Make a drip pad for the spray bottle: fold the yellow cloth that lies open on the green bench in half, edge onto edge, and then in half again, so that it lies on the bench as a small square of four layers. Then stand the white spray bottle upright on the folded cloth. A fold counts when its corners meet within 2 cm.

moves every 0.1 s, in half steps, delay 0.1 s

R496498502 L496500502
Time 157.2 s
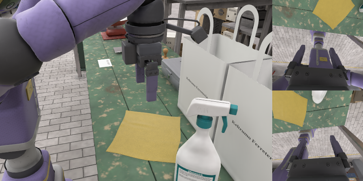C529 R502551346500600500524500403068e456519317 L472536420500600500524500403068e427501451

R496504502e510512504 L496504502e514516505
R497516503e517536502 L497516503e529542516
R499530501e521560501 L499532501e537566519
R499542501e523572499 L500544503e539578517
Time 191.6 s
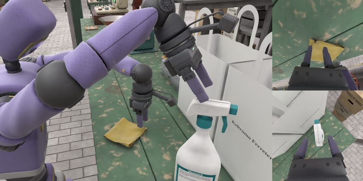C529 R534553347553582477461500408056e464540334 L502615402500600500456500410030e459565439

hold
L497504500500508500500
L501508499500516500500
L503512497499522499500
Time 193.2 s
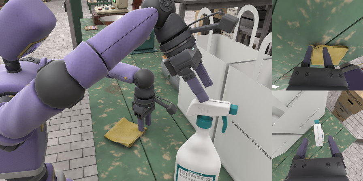C529 R534553347553582477461500408056e464539334 L504618401500600500437500422030e460575437

hold
L497508500503500497493
L499516501507500493500
L499520501
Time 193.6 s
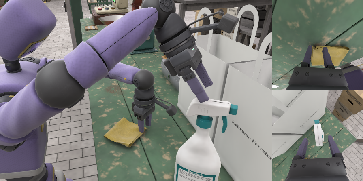C529 R534553348553582477461500408056e464539334 L504620400502600502437502422030e460575437

L496522502501500499489
L494514500
L494502500500500500494
L494498500
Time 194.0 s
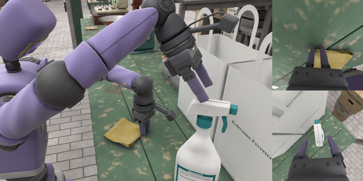C529 R534553348553582477461500408056e464539334 L504623400503600503437505422008e460577436

L494498500500500500495
hold
L494498500
hold
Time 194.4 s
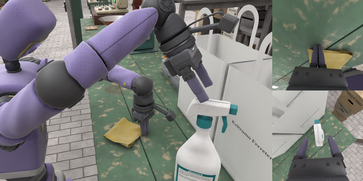C529 R534553347553582477461500408056e464539334 L504623400503600504437505422001e460577436

L494498500
hold
hold
L492478503
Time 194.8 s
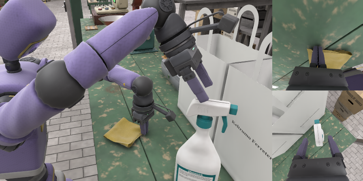C529 R534553347553582477461500408056e464539334 L504623400503600504437505422001e460577436

L487458505
L483454509
L482458513
L478458515
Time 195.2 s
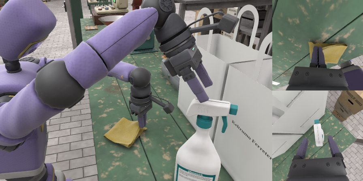C529 R534553347553582477461500408056e464539334 L502615401503600504437505422001e460574438

L476458516
L485474510
L493490504
hold
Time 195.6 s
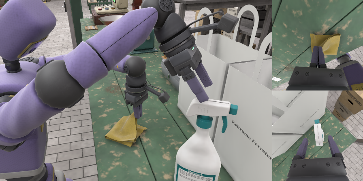C529 R534553348553582477461500408056e464539334 L498608403503600503437505422001e459570442

hold
L501508501500492500500
L509518503500486500500
L514522505500484500500
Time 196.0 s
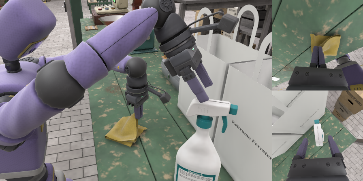C529 R534553347553582477461500408056e464539334 L500610403503600504442505419001e459571441

L514524505497482500500
L513526504497484500500
L510528501500490500500
L507532498
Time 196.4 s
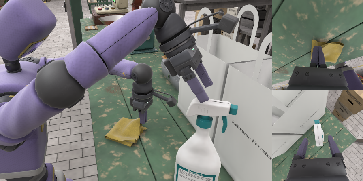C529 R534553348553582477461500408056e464539334 L503616404502600503450503413001e460573440

L506534497
L501522499
hold
L494498503499498499500
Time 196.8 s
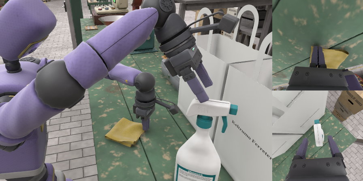C529 R534553347553582477461500408056e464539334 L505622403502600504451504413001e460576437

hold
L496498502
hold
hold
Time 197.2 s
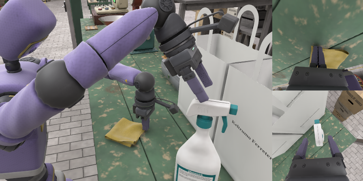C529 R534553348553582477461500408056e464539334 L505621403502600503452504412001e460576438

L496504502
L496508502500500500511
hold
L496500502500500500521
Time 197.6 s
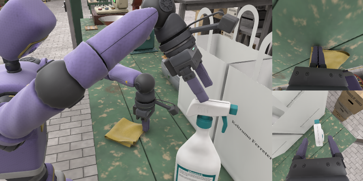C529 R534553347553582477461500408056e464539334 L505623403502600503452504412001e460577437

L497498500
L499498499500500500505
L507494496
L513490493
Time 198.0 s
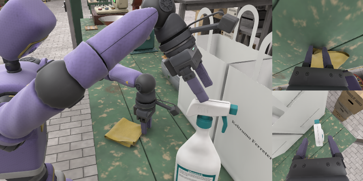C529 R534553348553582477461500408056e464539334 L506623402502600503452504412026e460577436

L507482496
L501472499499500499504
L497464500
L496464502501500499500
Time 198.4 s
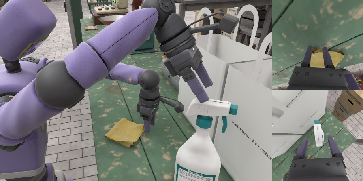C529 R534553347553582477461500408056e464539334 L508617401502600503452503412030e461573432

L496478502
L496492502
hold
hold
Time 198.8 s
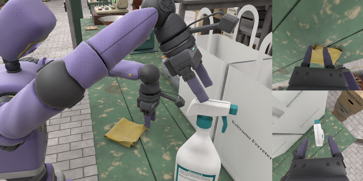C529 R534553347553582477461500408056e464539334 L509614401502600504452504412030e461572431

hold
hold
hold
L492500503
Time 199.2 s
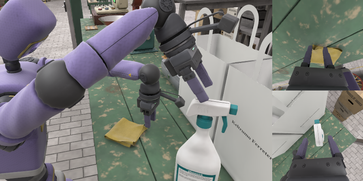C529 R534553347553582477461500408056e464539334 L509614401502600504452504412030e460572431

hold
hold
hold
R496502502 L486478514500500500506
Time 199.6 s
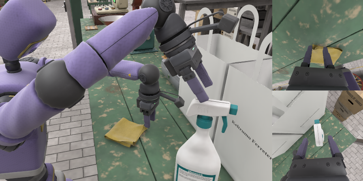C529 R534553348553582477461500408056e464539334 L508614401502600504452504412030e461572431

R497504500 L477458527500500500515
R499508501 L470446537499500499500
R500510500 L463440548499500499504
R500510497 L450448558498500493500e475472581
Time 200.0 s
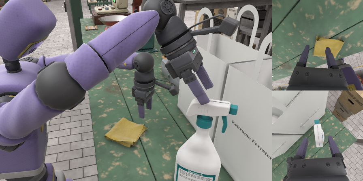C529 R535555347553582477461500408056e464540334 L504605407503600503452504412049e459568439

R500510497 L439462564498500487504
R500510500 L434470567498500484500
R501510499 L432472568498500484504
R500510497 L434472567497500486500
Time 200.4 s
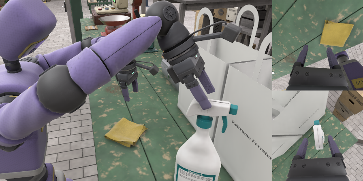C529 R536557347553582477461500408056e465541333 L491596421514599502452508412057e451564460

R500512497 L435474565497500486504
R503514497 L435474568500500486500
R503514497500500500493 L436470567498502487504
R503520497 L442468561498502487500
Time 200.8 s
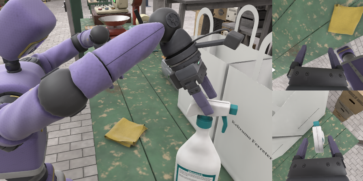C529 R537560346553582477461500408056e465543332 L477590436525597500453512413065e437564477

R503526497500500500490 L449468554498500490503
R501524496 L461474541500500494500
R500516497 L472482529501500496500
R499508499 L485490516500500497500
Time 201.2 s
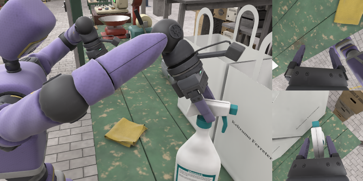C529 R538566345552582477461500408046e466545330 L467584447533594499454515413068e420565486

hold
L499498499
R496500499500500500460
R496500499500500500460
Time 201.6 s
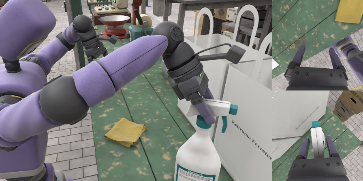C529 R538566345552582477461500408046e466545330 L467584448533594498454515413068e419565486

R497498500501500499460
R497498500501500499463
hold
hold
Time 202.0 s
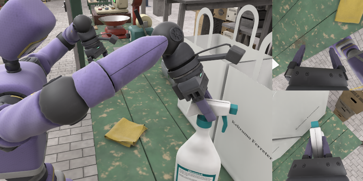C529 R538566345553582477460500408024e466545330 L466584447533594498454515413068e419565486

hold
hold
hold
hold
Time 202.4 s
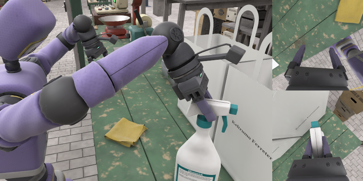C529 R538566345553582477460500408024e466545330 L467584447533594498454515413068e419565486

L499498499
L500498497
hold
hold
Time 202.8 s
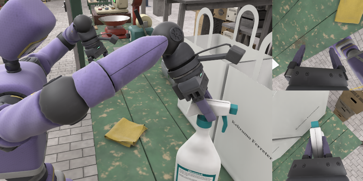C529 R539566345553582477460500408024e466545330 L467583447533594498454515413068e420565486

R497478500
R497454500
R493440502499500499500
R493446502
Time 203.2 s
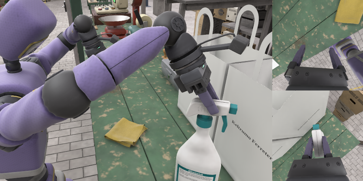C529 R539560345552582478461500408025e466544333 L467584447533594499454515413068e420565486

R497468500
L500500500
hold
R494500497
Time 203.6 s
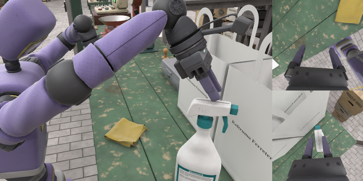C529 R539554346552582477461499408024e467541338 L467584447533594498454515413068e420565486

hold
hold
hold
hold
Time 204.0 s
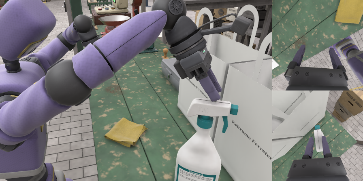C529 R539554345553582477460499408016e467541338 L467584447533594498454515413068e420565486

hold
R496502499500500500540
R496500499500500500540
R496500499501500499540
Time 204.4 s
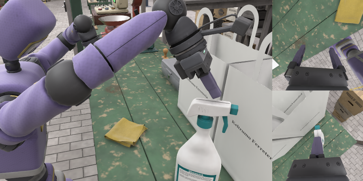C529 R539554345552582477460499408002e467541338 L467584447533594498454515413068e420565486

R494500500501500499540
R494500500500500500536
hold
R496500499
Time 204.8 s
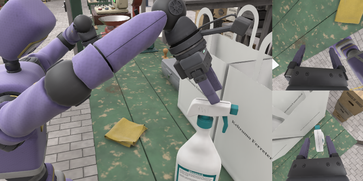C529 R539554345553582477460500408051e466541338 L467584447533594498454515413068e420565486

hold
R496508499500500500496
R496532499
R496552499500500500494
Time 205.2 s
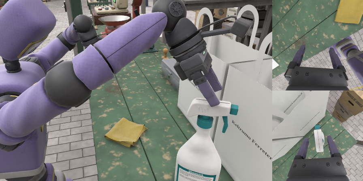C529 R539557345553582477460500408051e467542335 L467584447533594498454515413068e420565486

R496552499
R494540500
R494522500
hold
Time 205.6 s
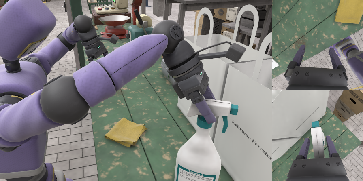C529 R539566345553582477460500408046e466545330 L467584447533594498454515413068e420565486

hold
R497498500500500500460
R497498500500500500460
R496498499500500500460
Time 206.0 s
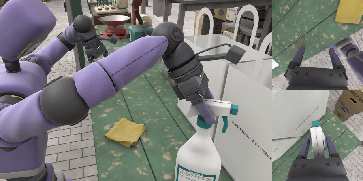C529 R539566345553582477460500408045e467546330 L467584447533594498454515413068e420565486

R496500499500500500462
hold
hold
hold
